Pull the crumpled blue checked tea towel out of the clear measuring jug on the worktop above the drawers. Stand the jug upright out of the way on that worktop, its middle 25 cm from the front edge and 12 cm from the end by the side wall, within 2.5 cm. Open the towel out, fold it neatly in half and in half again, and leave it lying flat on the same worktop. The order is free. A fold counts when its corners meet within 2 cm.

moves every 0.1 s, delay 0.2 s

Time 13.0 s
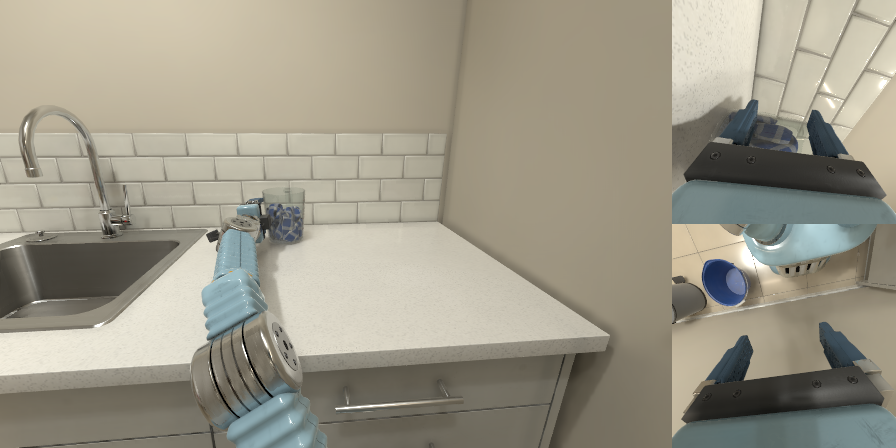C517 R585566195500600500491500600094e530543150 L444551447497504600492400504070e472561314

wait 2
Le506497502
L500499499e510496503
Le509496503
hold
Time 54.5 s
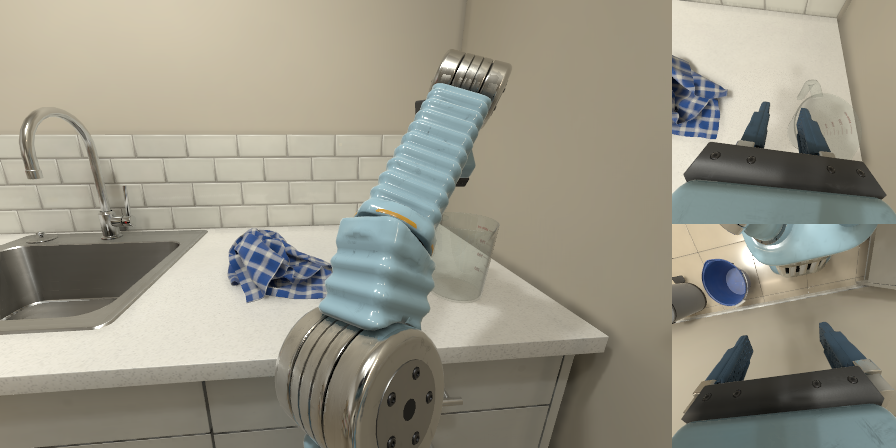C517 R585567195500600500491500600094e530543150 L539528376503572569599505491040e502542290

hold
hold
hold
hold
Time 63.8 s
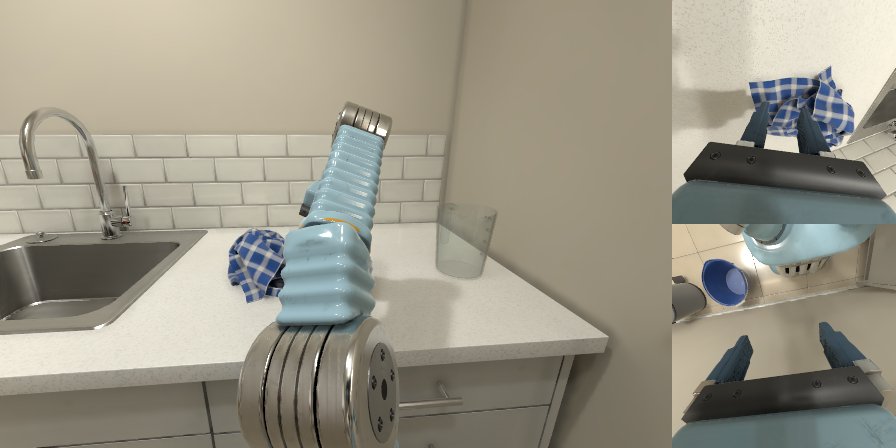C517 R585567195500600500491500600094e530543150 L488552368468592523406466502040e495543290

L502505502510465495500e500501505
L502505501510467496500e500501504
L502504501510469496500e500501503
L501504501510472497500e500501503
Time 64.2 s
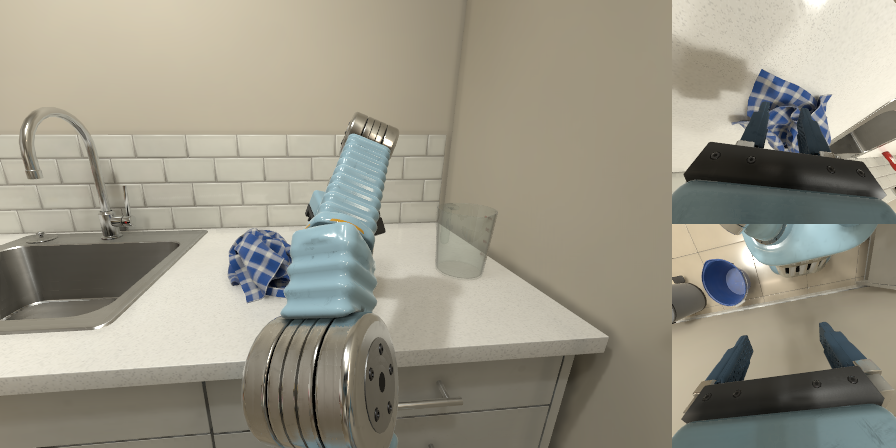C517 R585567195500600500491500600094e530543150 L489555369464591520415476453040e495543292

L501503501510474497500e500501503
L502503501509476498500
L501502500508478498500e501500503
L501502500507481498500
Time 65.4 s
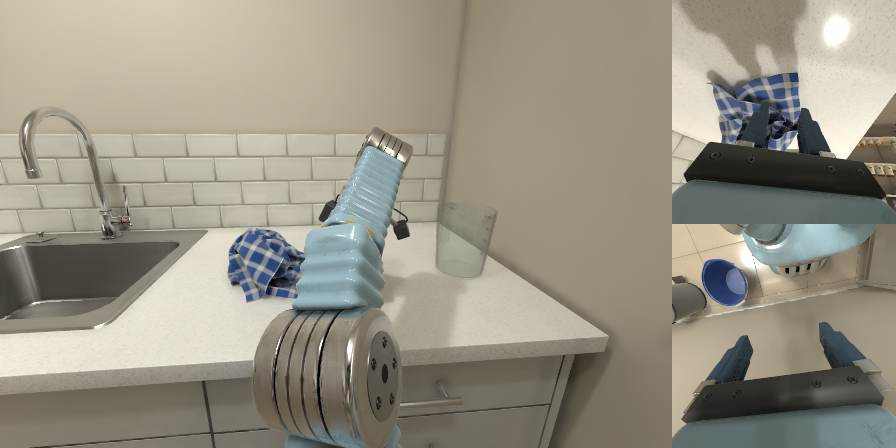C517 R585566195500600500491500600094e530543150 L490558371458589515466500406040e496544294

L500501499499500497500
L500504499497500493500
L500507499495500488500
L501509498494500484500
L501509498494500482500
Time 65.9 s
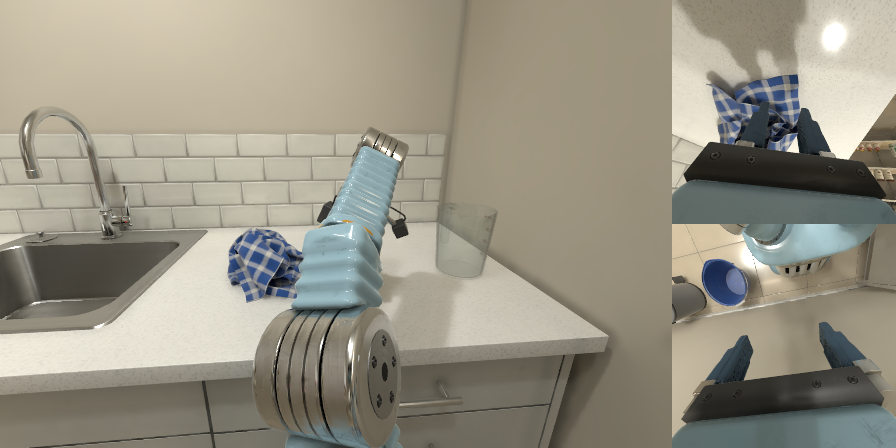C517 R585567195500600500491500600094e530543150 L491560371463592513466500406040e496544295

L502509498494501482500
L502511498495501485500e492503505
L501513498496500488500
L500513499498500493500
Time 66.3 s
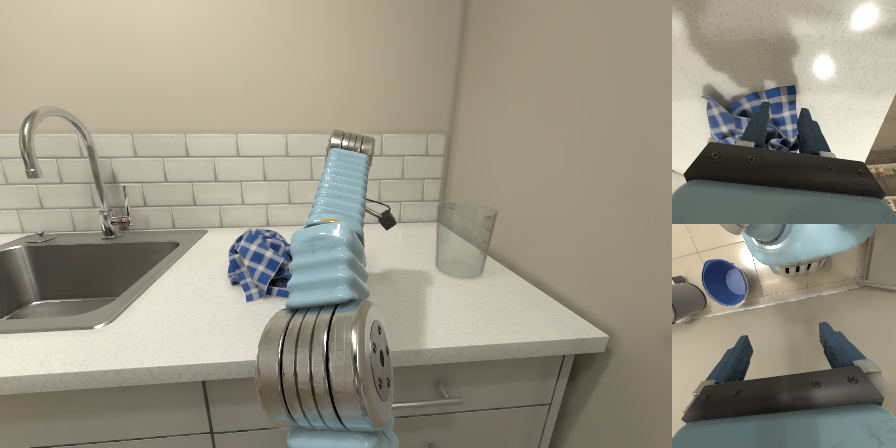C517 R585566195500600500491500600094e530543150 L491564370486599505465500406040e494545298

L500511499499500497500
L500506499
hold
hold
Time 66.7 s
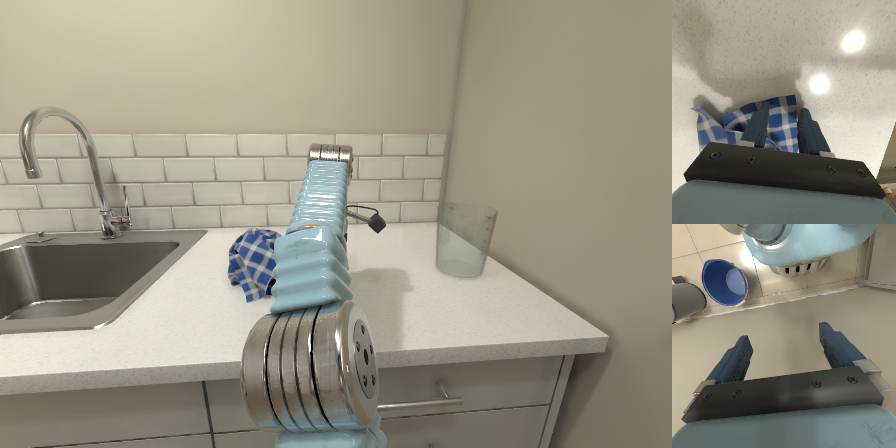C517 R585567195500600500491500600094e530543150 L492570370495600501465500406040e492545297

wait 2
L500500499
hold
L499501499
L499501499
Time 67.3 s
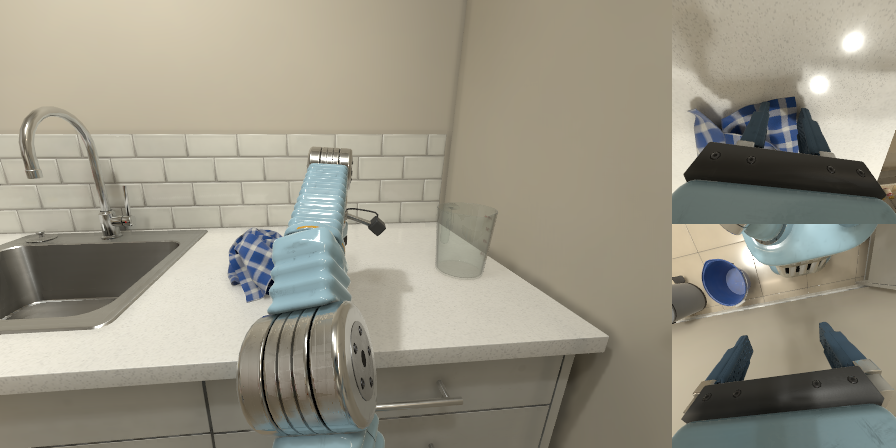C517 R585567195500600500491500600094e530543150 L492570370495600502465500406040e491545297

L499501499
L499501499
hold
hold
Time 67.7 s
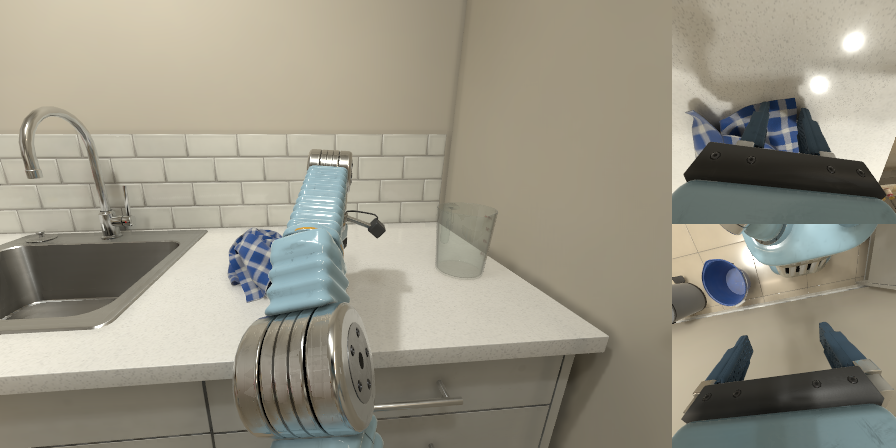C517 R585567195500600500491500600094e530543150 L492571370495600502465500406040e491545296

hold
hold
L499501499
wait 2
L500501500500500500460
hold
L499501499
hold
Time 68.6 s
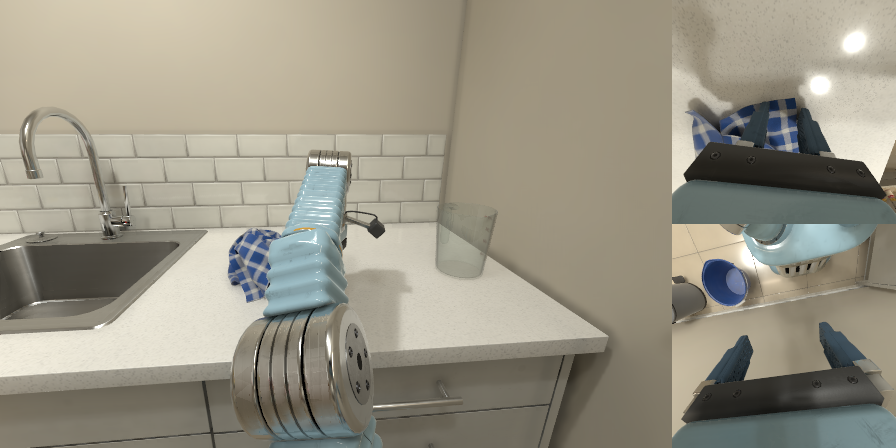C517 R585567196500600500491500600094e530543150 L492571370495600503465501406034e491545296

L499501499
hold
hold
hold
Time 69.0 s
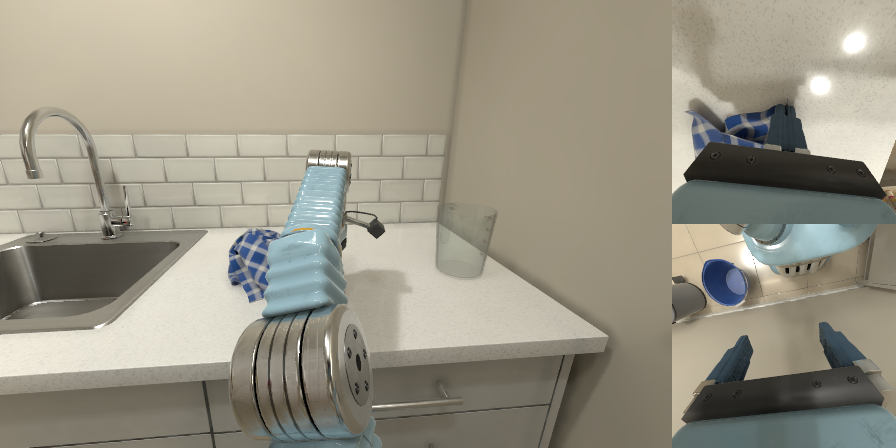C517 R585567196500600500491500600094e530543150 L492571370495600502465500406002e491545296

L503498501502499500500
L507494502505497499500
L515489504508494498500
L523485505510491497500
L533486509509487496500
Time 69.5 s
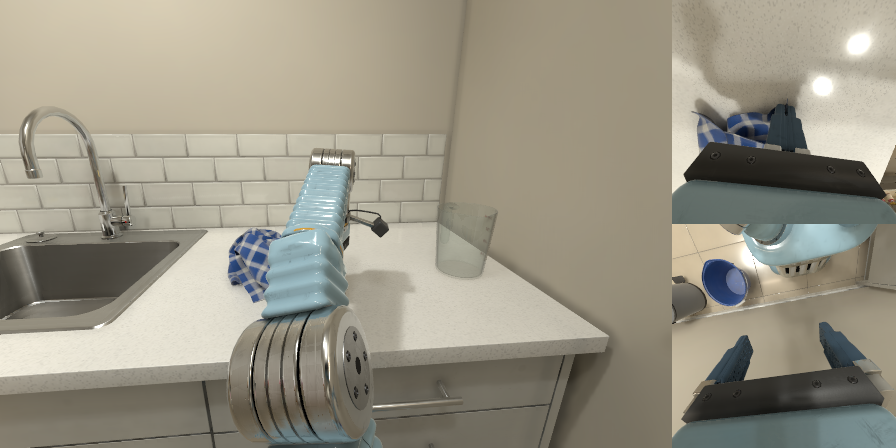C517 R585566195500600500491500600094e530543150 L495569371496600508469506405002e490545295

L538489511507484495500
L541491514504483495500
L540492515504482495500
L535494519504481494500
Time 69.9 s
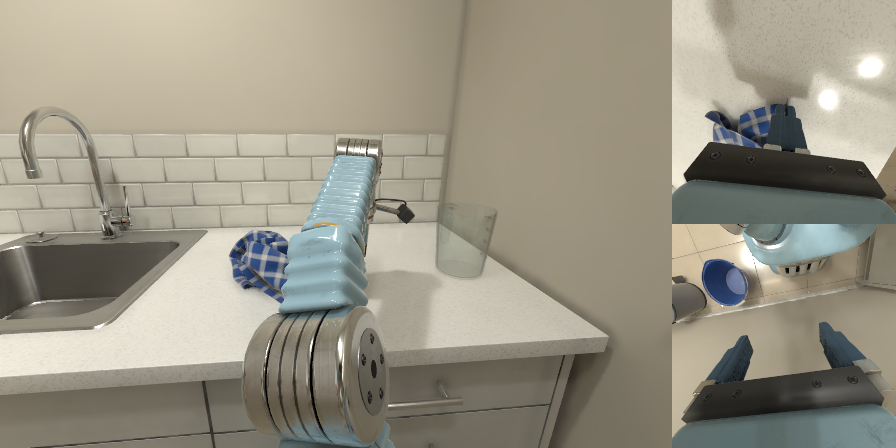C517 R585567196500600500491500600094e530543150 L509565375499599517490517402002e496544296

L527495522505481494500
L519496526506481494500
L514497529507482494500
L511498531507482493500
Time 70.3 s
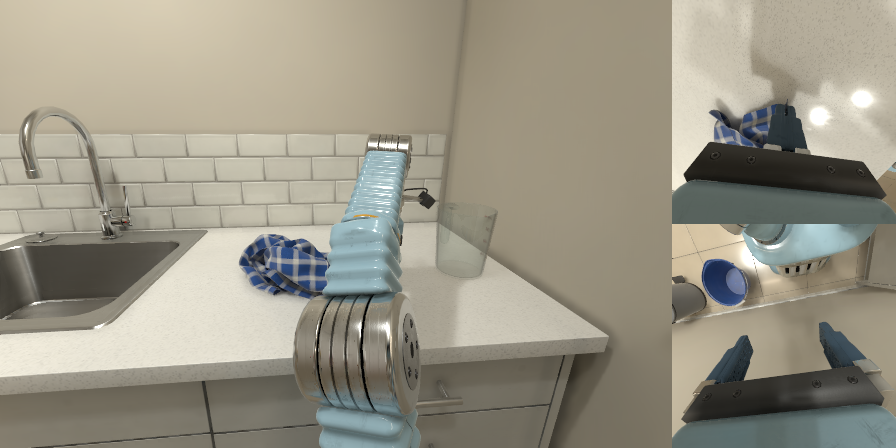C517 R585567195500600500491500600094e530543150 L521563384501597523518522404002e504545303

L510497531507482493500
L510497531507482493500
L510497531508482493500
L507498530508483492500
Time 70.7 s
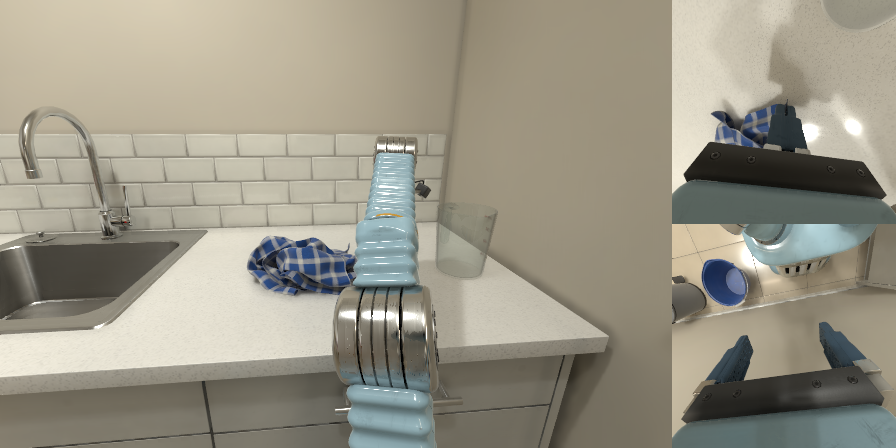C517 R585567195500600500491500600094e530543150 L526563397503595532543527414002e512547310

L504498529509484492500
L498498529510484492500
L496498528511484492500
L494499528511485491500
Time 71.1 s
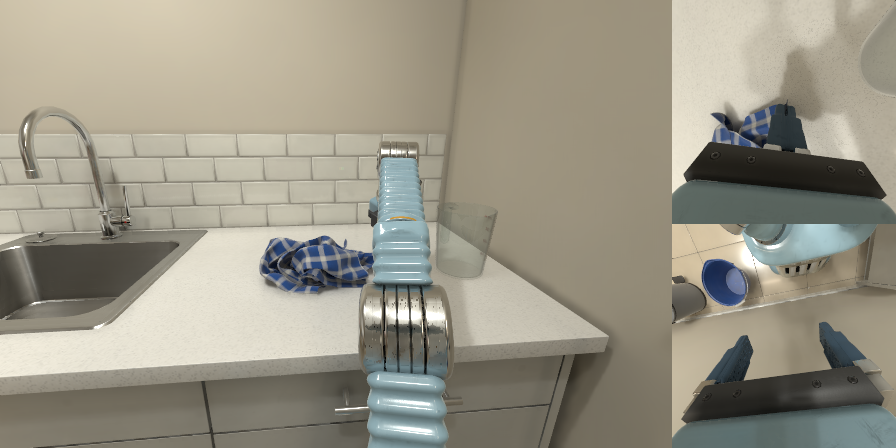C517 R585567195500600500491500600094e530543150 L528563409504590543565530430002e516549315

L494499527511486491500
L493499528511486491500
L494499527512486490500
L493500527511487489500
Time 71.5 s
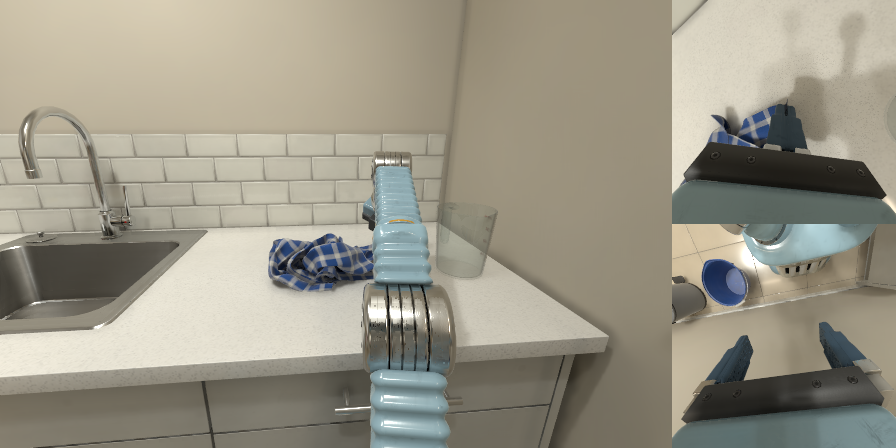C517 R585567195500600500491500600094e530543150 L526563421505582557581530450002e516550316

L493499526511488488500
L495500525510491486500
L496500522509494484500
L496502519507498484500
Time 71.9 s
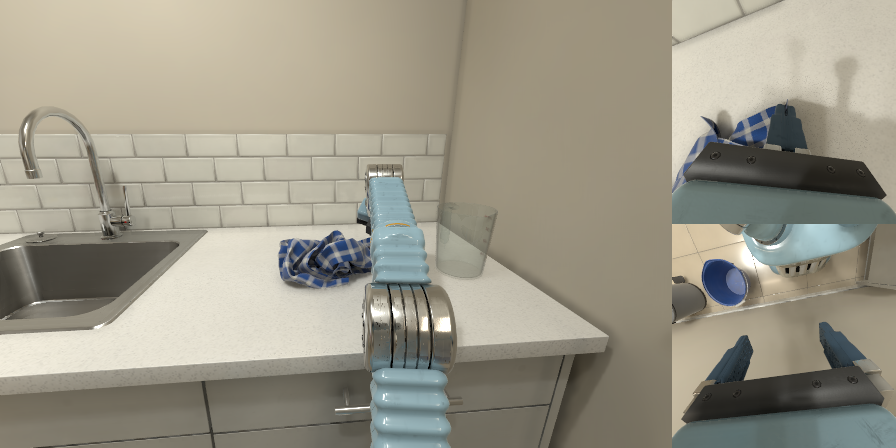C517 R585567195500600500491500600094e530543149 L524564432508572569592521468002e516550317

L497503517506500484532
L498506512504500487500
L498506507503500492500
L498505502502500496500
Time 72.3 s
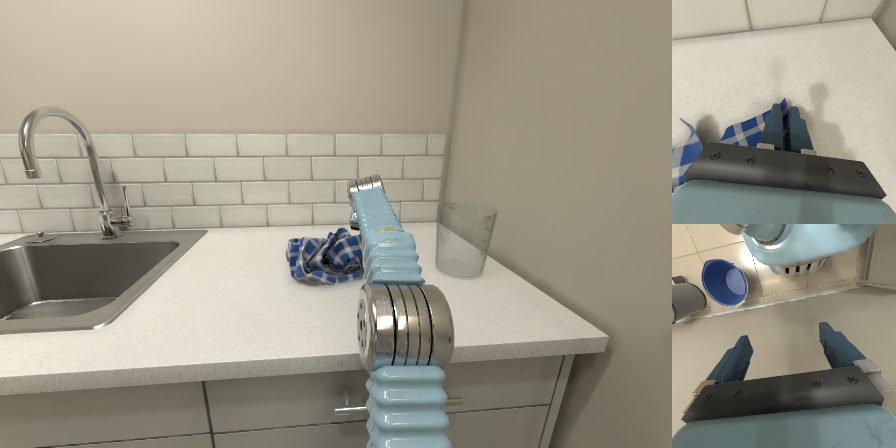C517 R585567195500600500491500600094e530543149 L523567439520564574596503471026e516552319

L499502499
L498495495
L498488492
L496479488
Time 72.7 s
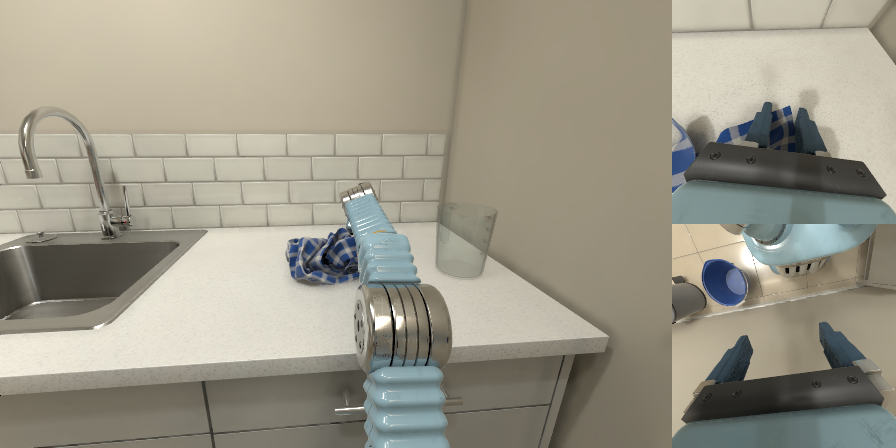C517 R585567195500600500491500600094e530543149 L523568439523562575596500471034e515551318

L495473485
L495475486
L497483490
L498490495
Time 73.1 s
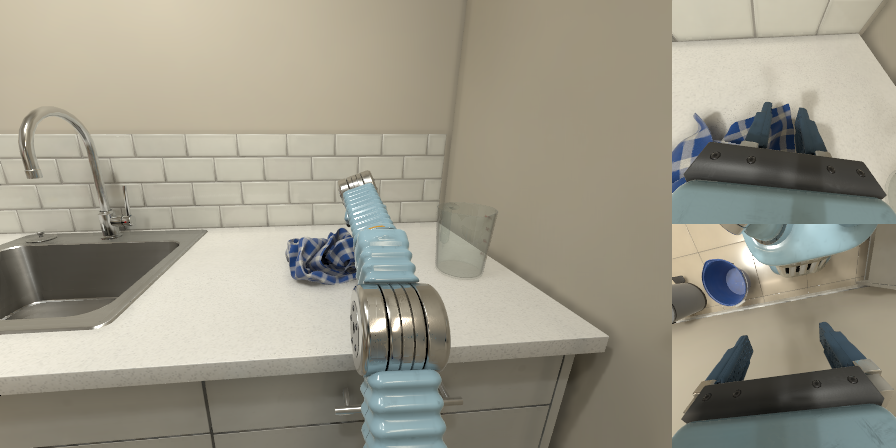C517 R585567195500600500491500600094e530543150 L522559435523562575596500471034e513549315

hold
hold
hold
L500498498
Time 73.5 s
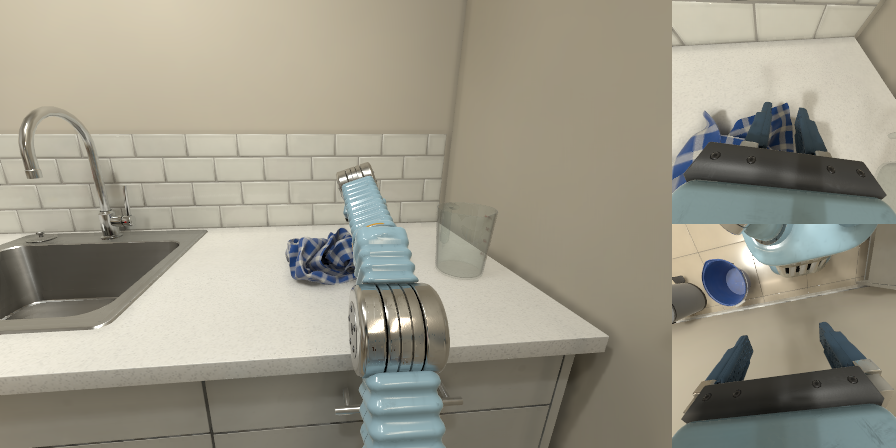C517 R585567195500600500491500600094e530543150 L521557434523562575596500471034e513549315

L500498497500502502500
L501498496501505505500
L503498495501508508500
L505497493502511512500
L506497491503515516500
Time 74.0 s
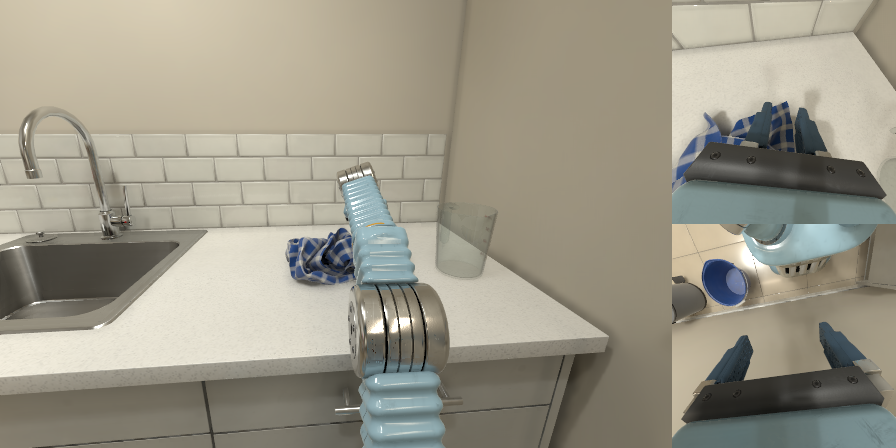C517 R585567195500600500491500600094e530543149 L522557432523563574594506465034e513549314

L506497489503519520500
L507497488503522522500
L508496486504525525500
L508495484505527527500
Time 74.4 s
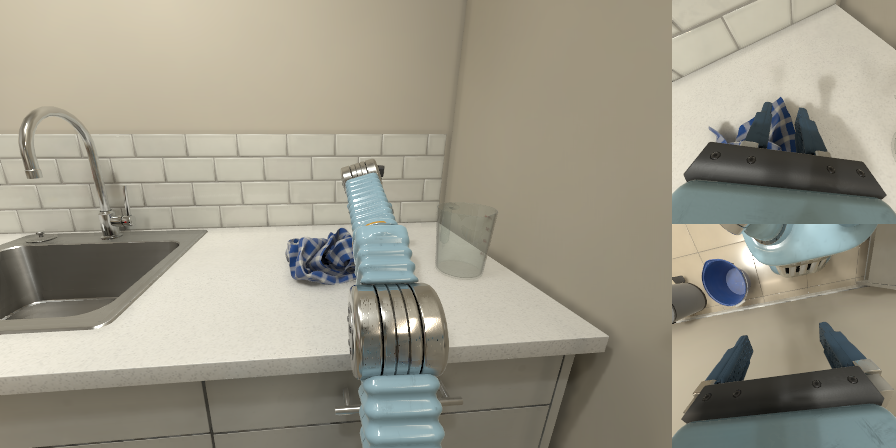C517 R585567195500600500491500600094e530543150 L525557429524566571577531445034e512548313

L507495483505530529500
L507496482506532530500
L507496481506534531500
L506494480506536532500
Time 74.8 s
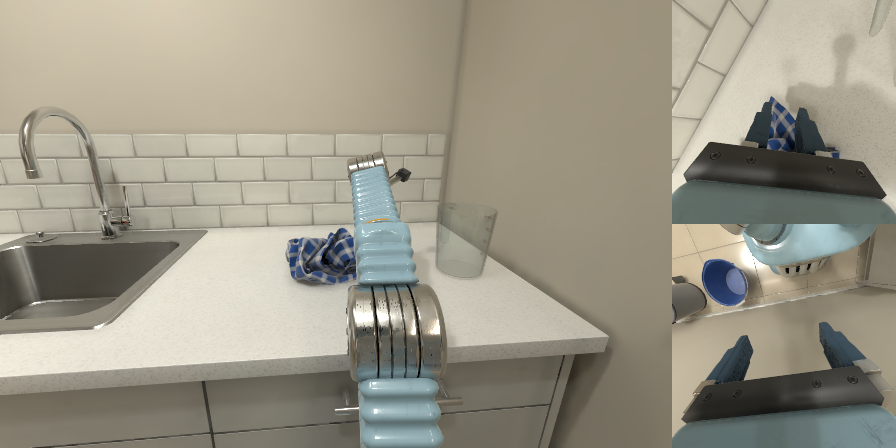C517 R585567195500600500491500600094e530543149 L528556423525571566532558425034e511547311

L505494480506537532500
L505495480507537531500
L503494480507537530500
L501493480506537530500
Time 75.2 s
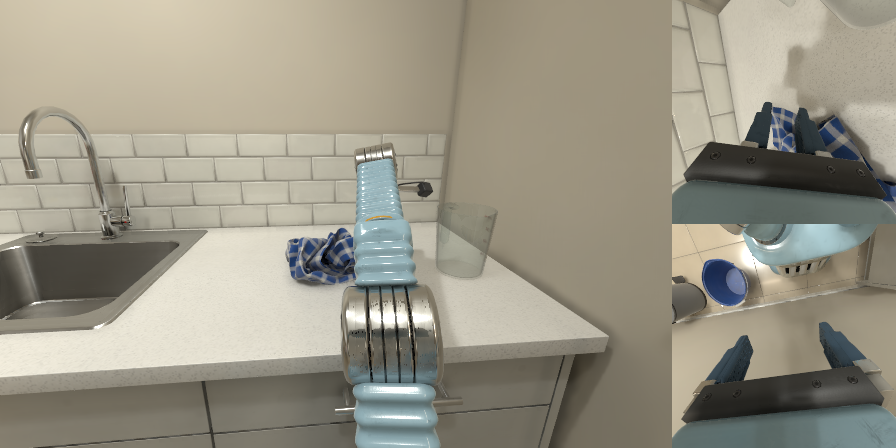C517 R585567195500600500491500600094e530543150 L531554415524576560465565433034e510546309

L501494481506536529500
L500494481505535527500
L499494482505533524500
L498494484504531523500
